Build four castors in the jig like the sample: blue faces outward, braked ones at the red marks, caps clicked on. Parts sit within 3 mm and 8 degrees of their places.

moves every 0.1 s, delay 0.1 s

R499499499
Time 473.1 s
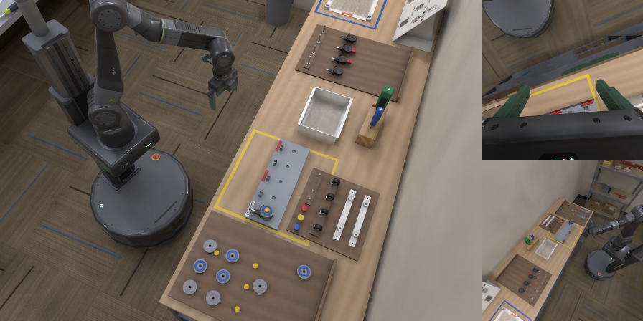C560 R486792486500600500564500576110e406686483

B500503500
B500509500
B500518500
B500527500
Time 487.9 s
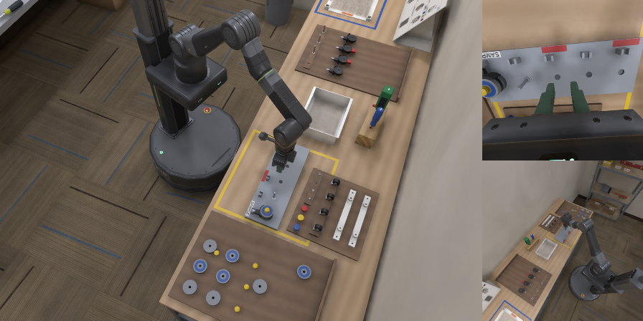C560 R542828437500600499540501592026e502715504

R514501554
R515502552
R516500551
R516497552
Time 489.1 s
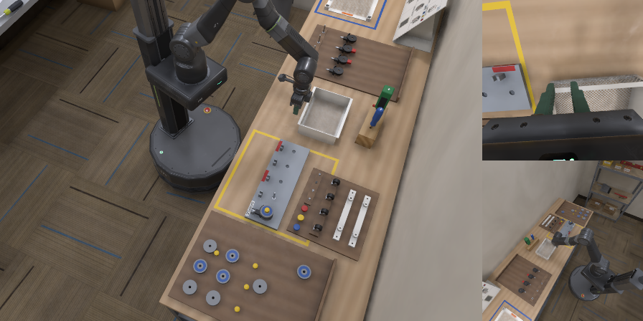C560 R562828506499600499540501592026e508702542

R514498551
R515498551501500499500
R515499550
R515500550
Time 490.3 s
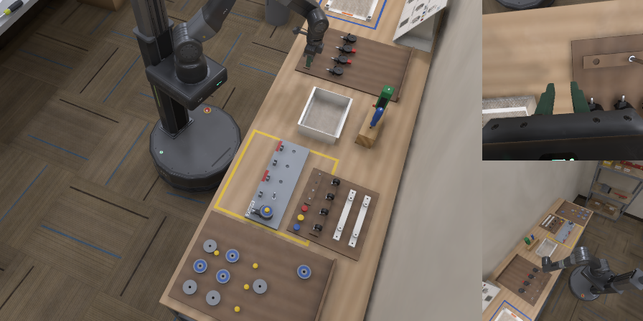C560 R581829575500600499540501592026e514707577

R515498550
R515501550
R514505547
R512510540
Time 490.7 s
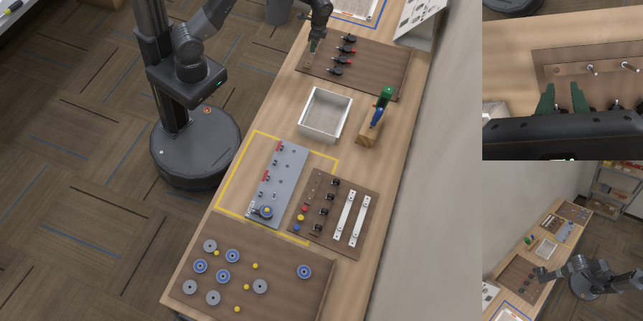C560 R588829597500600499540501592026e517713589

R508512527
R503513512
R500509502
R499504499
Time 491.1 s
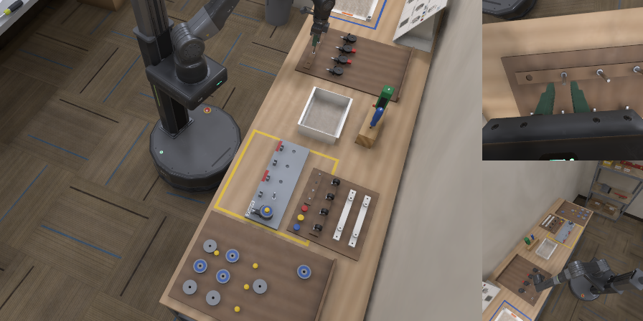C560 R591835607500600499540501592026e520718593

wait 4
R499499499
hold
R498499499
hold
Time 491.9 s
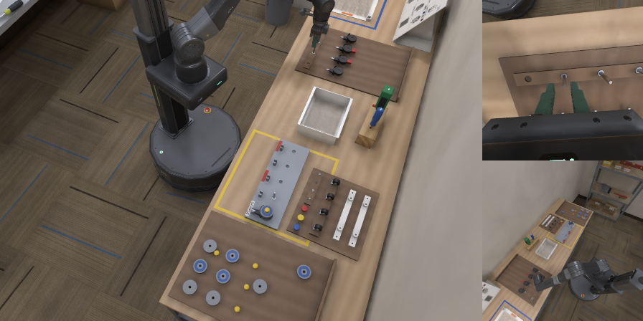C560 R591835606500600500540500592026e520718593

R499499499
hold
R499501500
R500505501
R500511501
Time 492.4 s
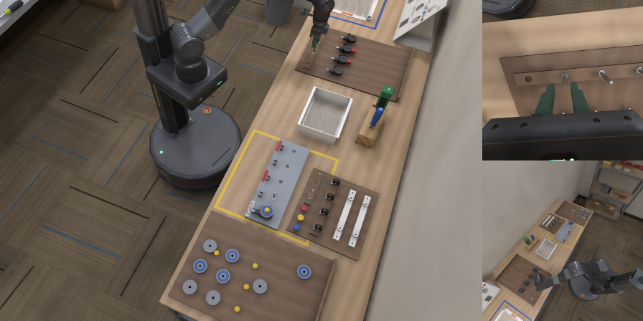C560 R591836606500600500540500592026e521718593

R500517500
R500517499
R500512499
R500506500
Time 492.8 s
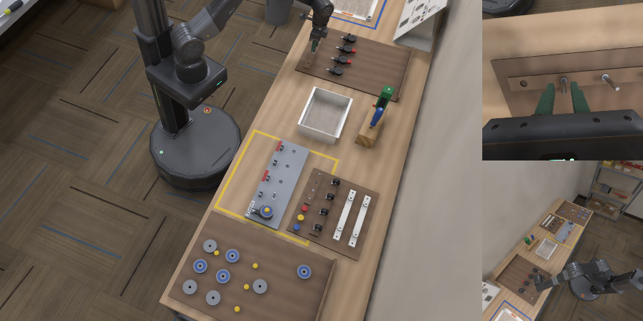C560 R592842607500600500540500592026e523722594

hold
R499500500
R499499500500500500474
hold
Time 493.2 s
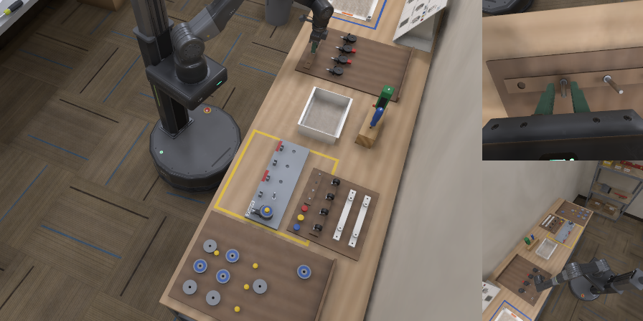C560 R592844607500600500540500592026e524723595

hold
hold
hold
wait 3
R499493499
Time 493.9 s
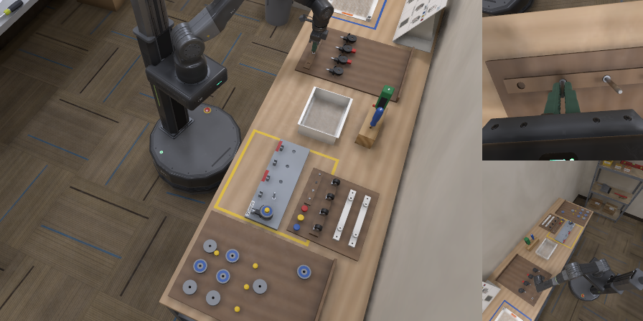C560 R592844607500600500540500592007e524723595

R498486499
R496473498
R495463494
R493460481
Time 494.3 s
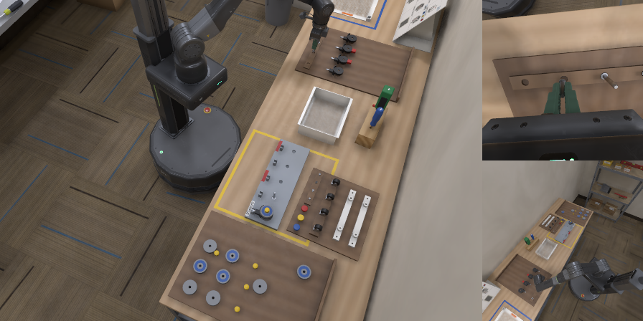C560 R591835606500600500540500592007e519716592

R491464468
R488474456
R485486448
R484495446
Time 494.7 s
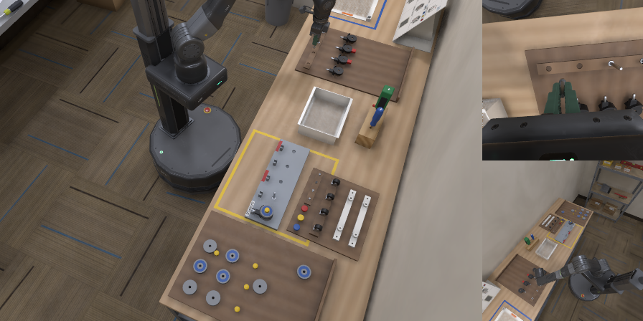C560 R587822590500600500540500592007e512706581

R484499448
R484499449
R485497449
R485497449
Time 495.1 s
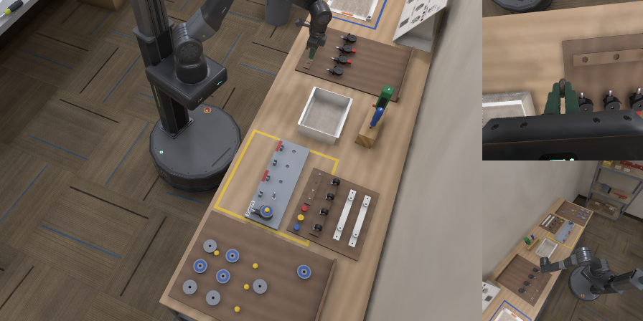C560 R580822567500600500540500592007e509702570

R485499450
R484500451
R484501450
R483501449
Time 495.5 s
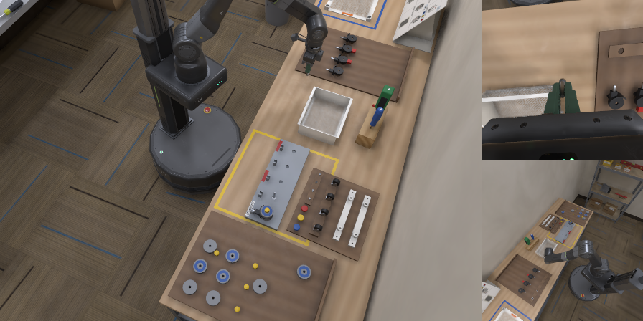C560 R574821545500600500540500592007e507700559

R483500449
R482498449
R482498449
R483499449
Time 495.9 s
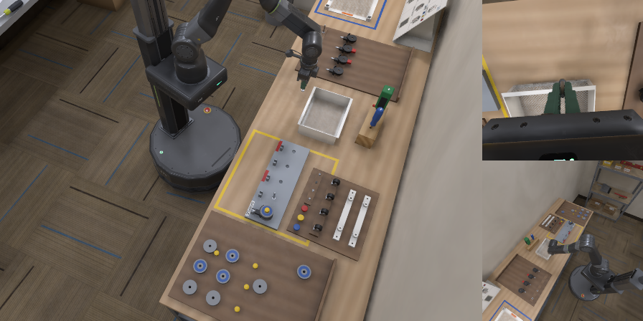C560 R567822523500600500540500592007e505699548

R484500449
R485500448
R487499448
R488500449
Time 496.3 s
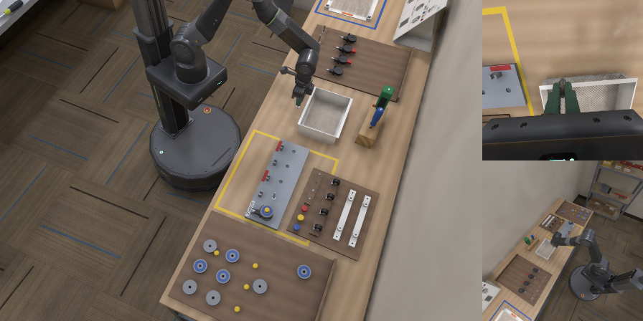C560 R561822500500600500540500592007e504701537

R487501449
R486499449
R485497449
R483498449
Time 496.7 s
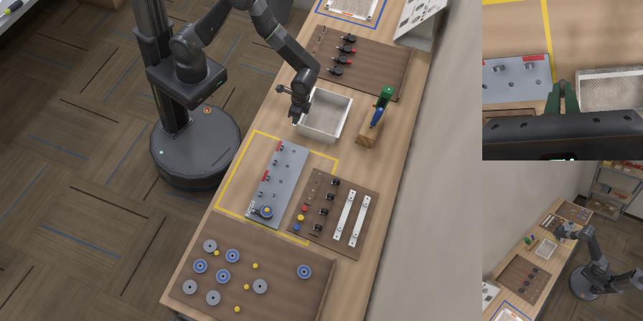C560 R556822477500600500540500592007e503705524

R482499448
R483500447
R484500447
R486503447
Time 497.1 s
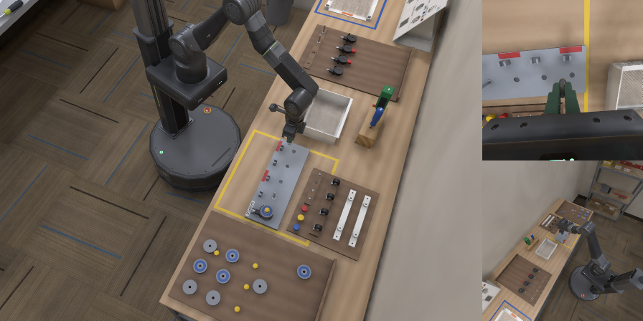C560 R549822453500600500540500592007e502711511

R487507448
R488517454
R489526462
R492533476
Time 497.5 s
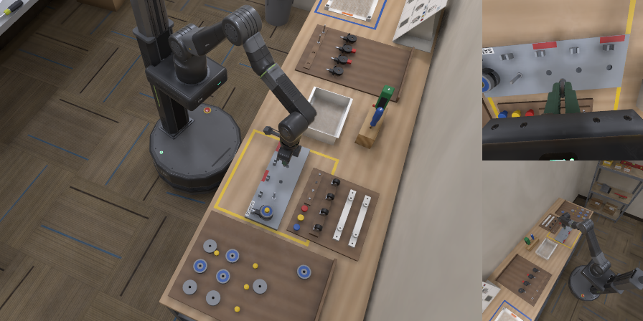C560 R544828431500600500540500592007e503722497

R495534488
R498525496
R499514501
R500505503
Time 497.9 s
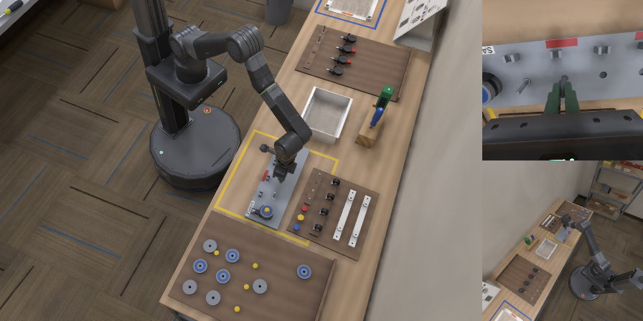C560 R542840426500600500540500592007e505729493

R500501502
hold
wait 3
R500498501
R500498502
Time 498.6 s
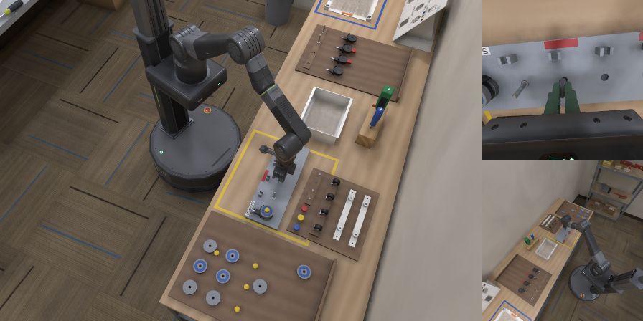C560 R542841426500600500540500592007e505729493

R500499502
hold
hold
R500500501
R501500502
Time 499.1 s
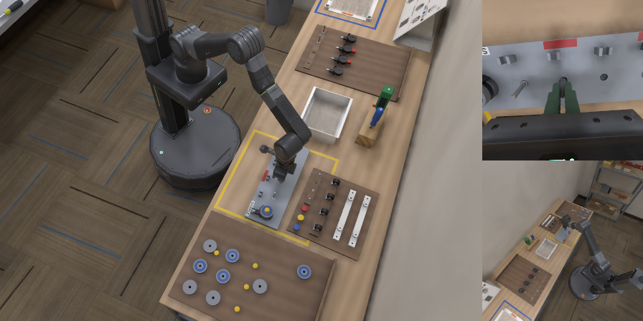C560 R542841427500600500540500592007e505729493

R501501503
R500502502
R499503501
R500503501
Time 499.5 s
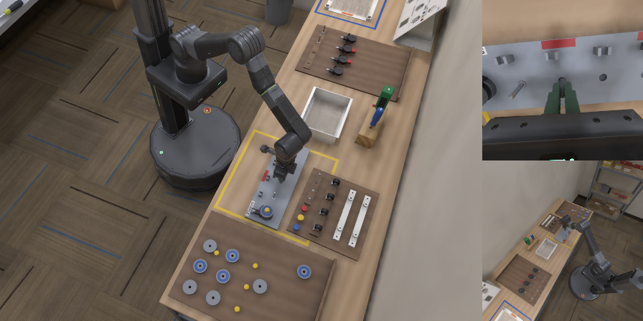C560 R542842427500600500540500592007e505729493

R500504502
R500504502
hold
R499501502
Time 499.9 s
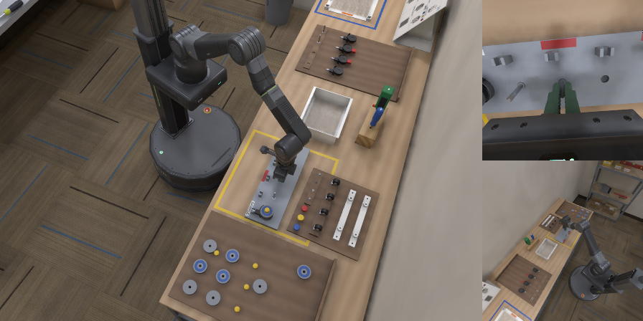C560 R542844427500600499540501592007e506730493

hold
hold
R499501502501500500515
hold
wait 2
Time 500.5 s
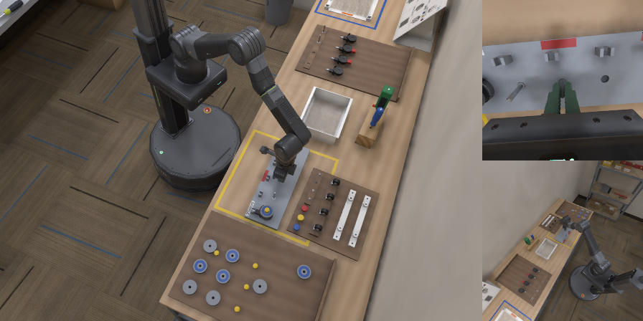C560 R542844427500600500540500592019e506730492

hold
R500499501
R500495501
R500489501
R500480501
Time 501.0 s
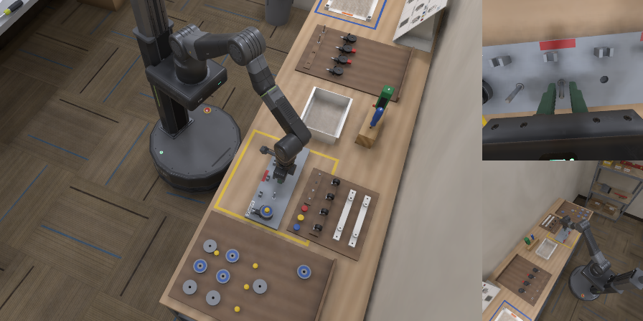C560 R542843428500600500540500592022e505729493

R501470502
R503467510499500500504
R506473524
R509483537
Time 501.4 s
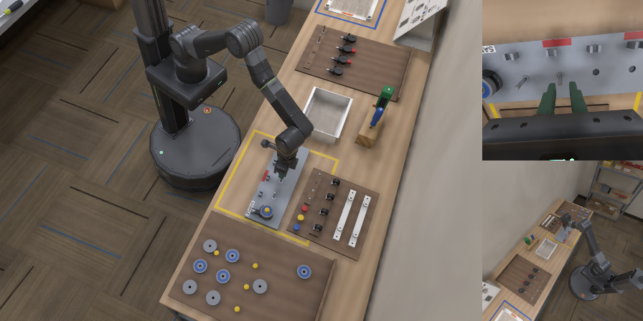C560 R543831430500600499540501592022e503721499

R513490546
R515495551
R516497552
R515499552
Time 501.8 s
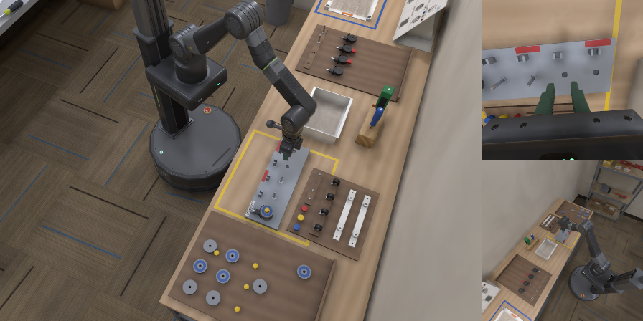C560 R549827451500600499540501592026e505712512

R515500552501500500500
R516500552
R516499552
R515499551
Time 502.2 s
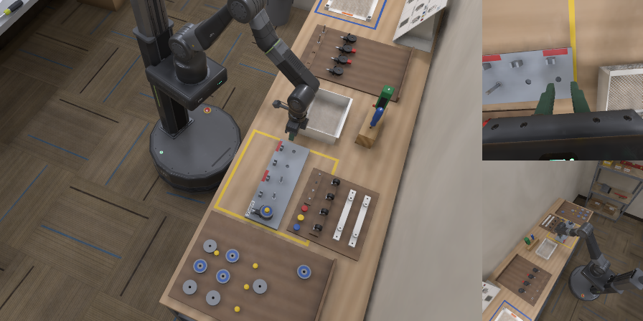C560 R556828474500600500540500592026e507707525

R513500550
R513500550
R514499550
R514499550
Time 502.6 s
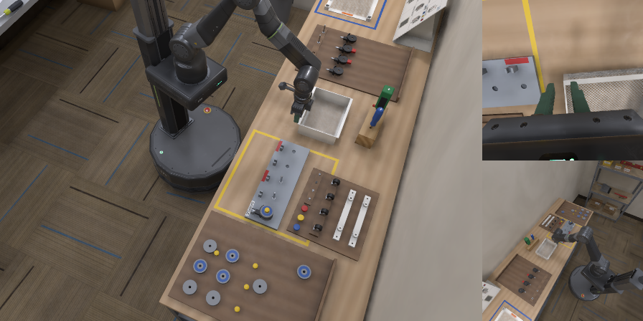C560 R563828496500600500540501592026e509704537

R513499551
R513499552
R514500551
R514499550
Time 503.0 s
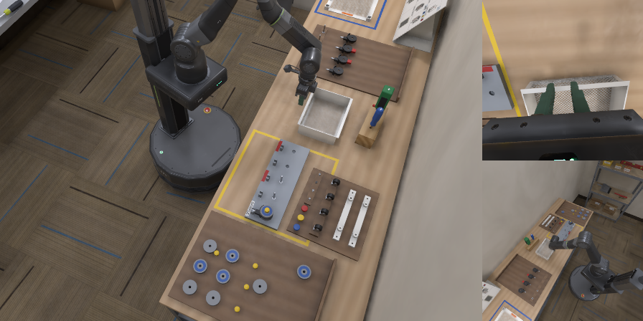C560 R569828519500600499540501592026e510703549

R513498550
R513498551
R515500552
R516502552
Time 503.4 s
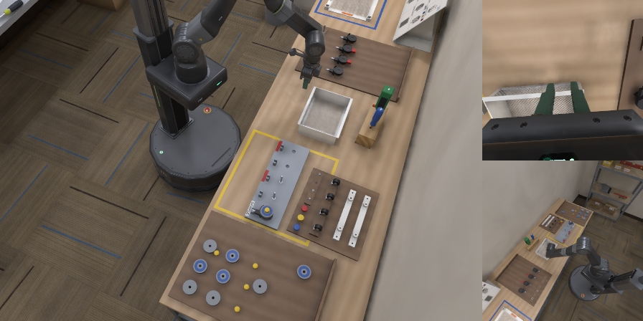C560 R575827541500600499540501592026e512704560

R515502553
R514500553
R513498551
R514497550
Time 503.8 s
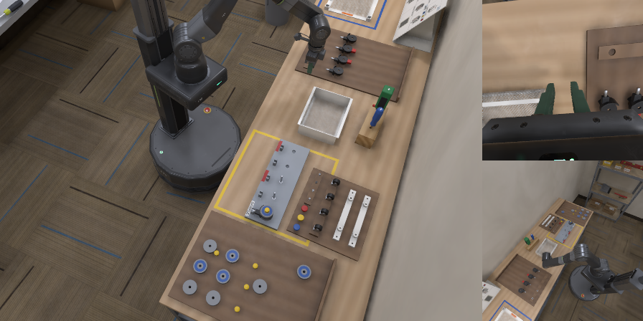C560 R582828565500600499540501592026e515707572

R516498550
R516500550
R515501551
R513501551
